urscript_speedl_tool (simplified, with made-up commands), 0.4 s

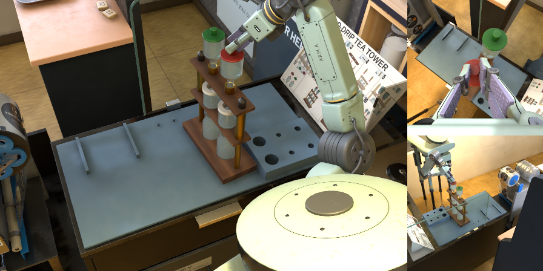R 76 662 898, -52 80 31, 52 0 86, 17. Base. Camera 1111, 0 74 67, 100 0 0

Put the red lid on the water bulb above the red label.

speedl(in_tool([-0.005, 0.001, 0.006, -0.01, -0.02, -0.01]), a=5)
rq_move(127)
set_base([0.000, 0.000, 0.000])
